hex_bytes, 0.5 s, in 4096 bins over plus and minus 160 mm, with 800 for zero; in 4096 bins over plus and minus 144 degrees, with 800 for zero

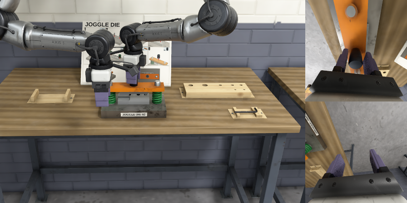R -149 462 962, 0 100 -1, 5 -1 -100, 68. L -67 497 1210, 0 100 0, 21 0 98, 42. Base. Camera 636, 1 44 90, 100 -2 0

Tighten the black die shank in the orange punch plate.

80080080080080080046E7E88216C07FF8007F9202800800800
